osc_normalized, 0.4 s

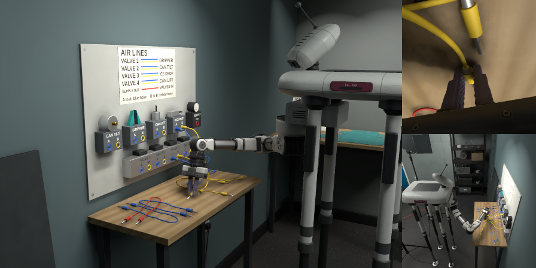R 661 116 879, -4 33 -94, -99 -13 0, 14. Base. Camera -270 1587 1491, 50 -84 -19, -86 -51 0

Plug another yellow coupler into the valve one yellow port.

[-0.050, 0.134, 0.388, 0.079, 0.015, 0.019, 1.00, 0.000, 0.000, 0.000]
